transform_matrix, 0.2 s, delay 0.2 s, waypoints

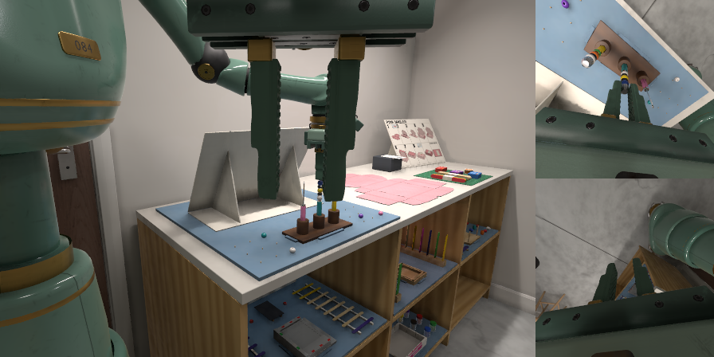R 417 -168 1102, 0 0 -100, -100 -8 0, 26. L 420 475 966, -1 -1 -100, -26 -97 1, 12. Base. Camera 430 -345 1142, -18 96 -23, 98 18 0
right matrix: 0.076 -0.997 -0.003 0.417 -0.997 -0.076 -0.002 -0.168 0.002 0.003 -1.000 1.102; gripper: 0.026
left matrix: 0.966 -0.257 -0.007 0.420 -0.257 -0.966 -0.006 0.475 -0.006 0.008 -1.000 0.966; gripper: 0.012
base: 0.000 0.000 0.000

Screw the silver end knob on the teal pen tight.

right matrix: 0.076 -0.997 -0.016 0.416 -0.997 -0.076 0.000 -0.169 -0.001 0.016 -1.000 1.103
left matrix: 0.617 -0.787 -0.010 0.419 -0.787 -0.617 0.000 0.475 -0.006 0.008 -1.000 0.966; gripper: 0.010
base: 0.000 0.000 -0.001
